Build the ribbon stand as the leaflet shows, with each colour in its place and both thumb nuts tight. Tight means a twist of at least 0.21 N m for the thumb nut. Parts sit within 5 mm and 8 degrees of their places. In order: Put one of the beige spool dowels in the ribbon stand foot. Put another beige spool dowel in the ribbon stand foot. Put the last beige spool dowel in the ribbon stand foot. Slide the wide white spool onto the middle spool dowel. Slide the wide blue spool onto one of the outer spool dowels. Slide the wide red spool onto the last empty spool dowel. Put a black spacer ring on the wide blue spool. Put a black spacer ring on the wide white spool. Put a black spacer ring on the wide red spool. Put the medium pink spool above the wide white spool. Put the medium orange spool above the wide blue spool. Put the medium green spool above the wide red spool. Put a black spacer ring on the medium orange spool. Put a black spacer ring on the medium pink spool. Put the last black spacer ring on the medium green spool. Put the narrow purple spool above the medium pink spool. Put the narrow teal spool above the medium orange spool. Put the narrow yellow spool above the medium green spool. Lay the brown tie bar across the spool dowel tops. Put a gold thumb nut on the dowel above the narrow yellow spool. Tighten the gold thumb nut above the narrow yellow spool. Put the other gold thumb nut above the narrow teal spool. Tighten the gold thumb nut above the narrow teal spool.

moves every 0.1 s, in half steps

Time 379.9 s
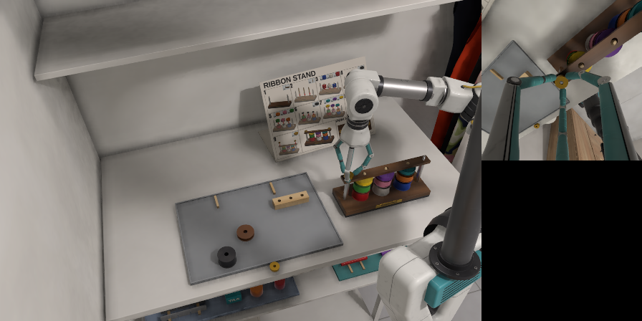C544 R568748477497600497564499423028t500480699i518505699m483513699e655690488

Rt500492500i506506500m494501500
Rt500495501i504506501
hold
R501494496i500502500
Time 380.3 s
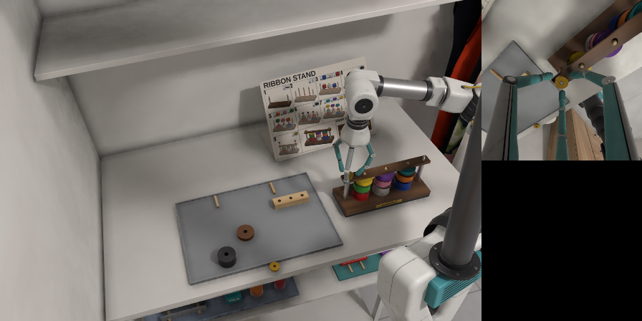C544 R568748477497600497564499423042t500472700i524512700m477514700e655690488

R499488496
R490470488500498500500i500501500m500499500
R476450476500496500500
R451452453500488500500
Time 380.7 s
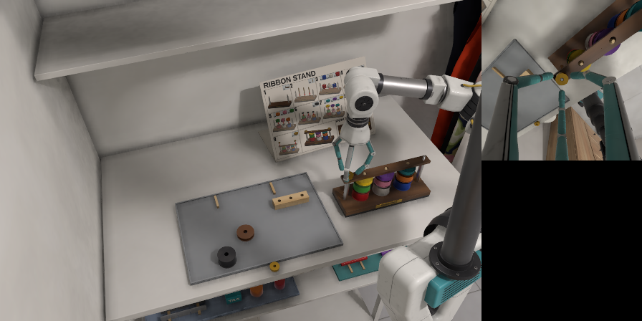C544 R568746476497600497565499424042t500473700i524513699m477514700e653688489

R427466429502478500500e420474515
R408494411500472500500e398484517
R401514404500468500500
R399532403500468500500
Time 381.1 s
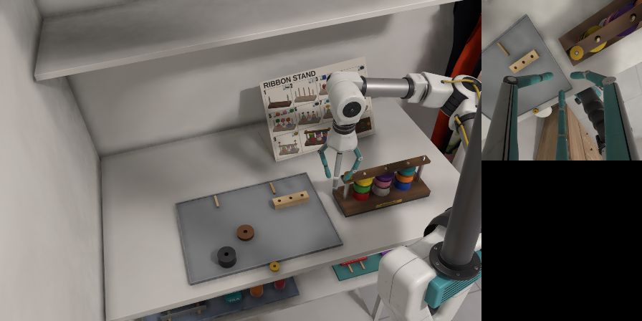C544 R557741465497600497573500432042t500473700i524514700m477514700e638685491

R403544406500468500500t500499500i501501500m498501500
R404554408500468500500t500497500i502502500m497502500
R406562409500468500500
R408566411500466502500
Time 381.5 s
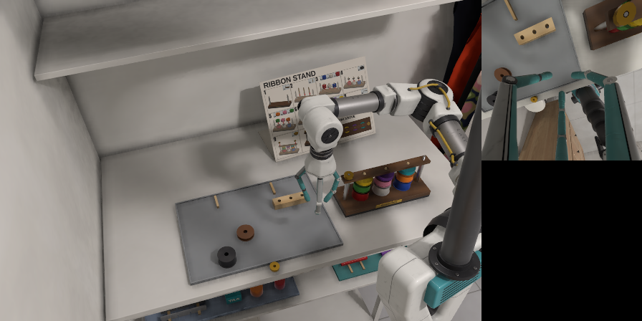C544 R542749450499600496584499446046t500470700i525515700m474515700e617688491

R408568411500466502500i501500500
R410568411500468502500
R412570412500468502500
R413568414500468502500
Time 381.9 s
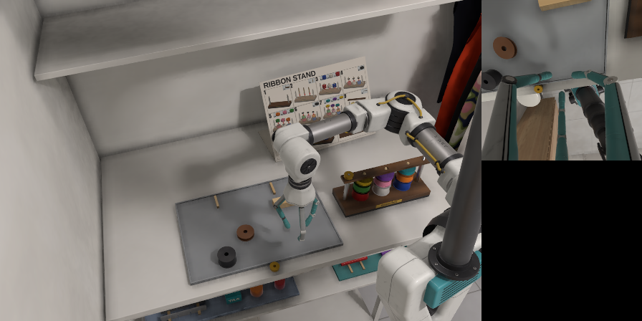C544 R527760436500600496593499463048t500470700i526515700m474515700e597693487

R415566416500468502500
R425558426500474502500
R438548439502482502500
R457532456502490502500
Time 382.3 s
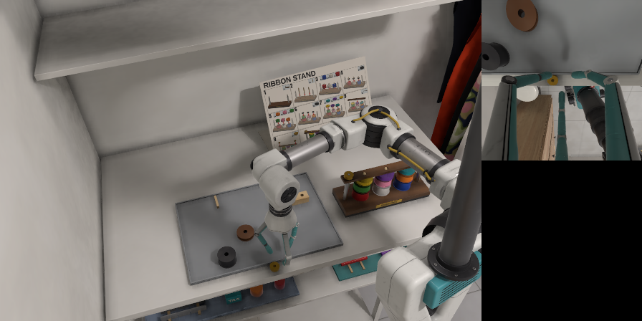C544 R515771424500600496598499479048t500470700i526515700m474515700e581699480

R474520473
R486508485
R493504493
hold
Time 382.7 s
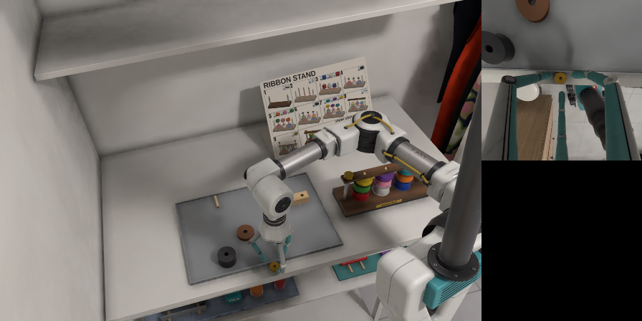C544 R510775420500600496598500482048t500470700i526515700m474515700e577700478

R499500496500500500500
hold
hold
R512500490500514500500e506496503
R525502484500528500500
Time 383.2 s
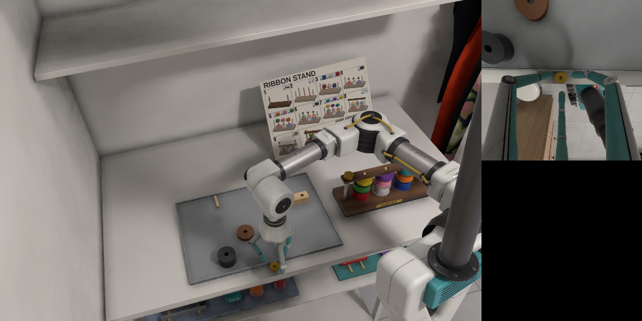C544 R511775419499600496598500479048t500470700i526515700m474515700e577700478

R534508479500532500500
R536514480500524500500
R525514486500514500500
R514510490
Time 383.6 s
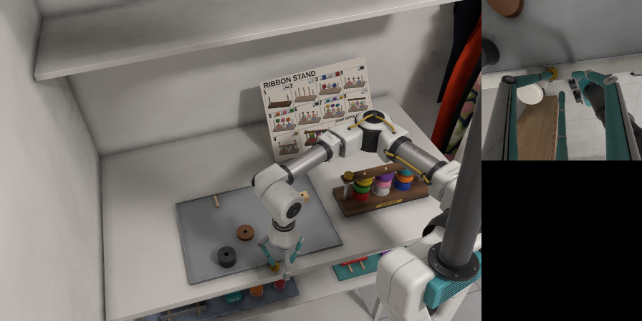C544 R516777416498600496594500466048t500470700i526515700m474515700e579701479

hold
R501502496
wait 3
R498500498
R498502498
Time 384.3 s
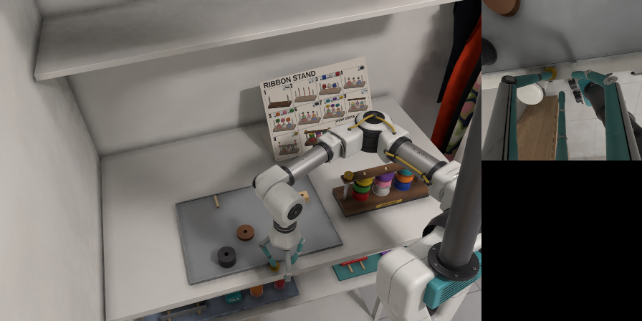C544 R516778415499600496594500466048t500470700i526515700m474515700e579702480

R498506498
R500508498
R500508498
R500498498
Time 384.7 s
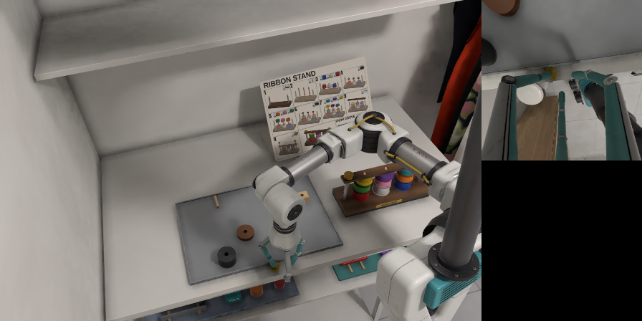C544 R516779416498600496594501466048t500470699i526515700m474515700e580702480

hold
hold
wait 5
R504500499
R516502501
